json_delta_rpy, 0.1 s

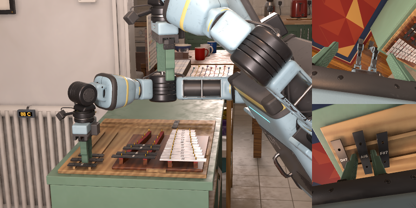R 670 -216 32, 0 0 -100, -32 -95 0, 30. L 471 146 366, 0 0 -100, 0 -100 0, 110. Base. Camera 679 1368 600, -14 -96 -25, -99 16 -3

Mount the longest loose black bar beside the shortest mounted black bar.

{"right": {"grip": 0.00}}
